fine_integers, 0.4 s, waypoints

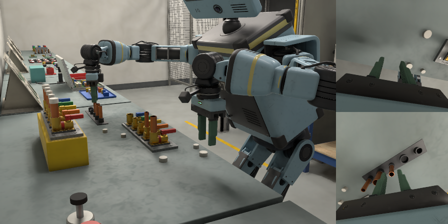R 576 -392 86, -1 0 -100, -32 -95 1, 30. L 406 316 90, 0 0 -100, 2 -100 0, 44. Base. Camera 877 1118 408, -39 -89 -25, -91 40 -1
57600,-39232,8574,30937,-5143,-85,2999,40557,31564,9041,31372,250,48,4358,0,0,0

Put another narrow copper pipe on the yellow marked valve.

57630,-39114,6038,31018,-5157,36,2999,40575,31544,9035,31373,252,45,4358,-7,6,0
